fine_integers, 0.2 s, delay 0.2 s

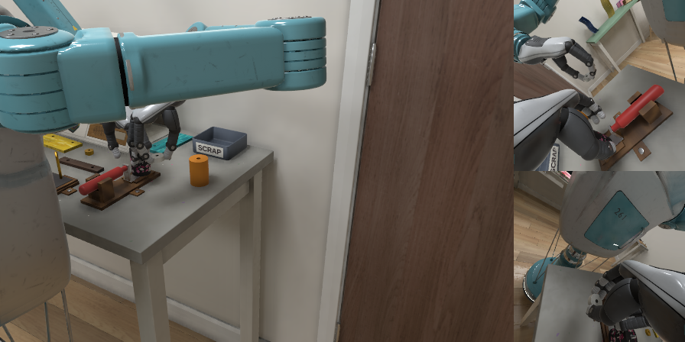R 381 -121 916, 0 0 -100, -77 64 0, 19, tips 15 29 124, 24 62 125, 7 64 126. L 422 3 869, 0 -1 -100, 1 100 -1, 44, tips 14 -16 124, 24 -75 125, 6 -76 126. Base. Camera -216 -665 1277, 78 43 -45, 49 -87 1
38094,-12089,91648,-13364,28413,20,1915,1490,2907,12384,2351,6244,12460,654,6400,12556,42163,269,86917,-180,-31407,185,4433,1409,-1621,12429,2415,-7533,12544,635,-7574,12550,0,0,0

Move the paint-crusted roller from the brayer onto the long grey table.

35945,-13093,91302,-9783,29841,129,387,1493,3988,12076,2277,6020,12449,620,5597,12254,45695,212,86590,-114,-31408,124,3932,1479,-1937,12431,2361,-7295,12546,639,-7441,12555,19,-9,-3
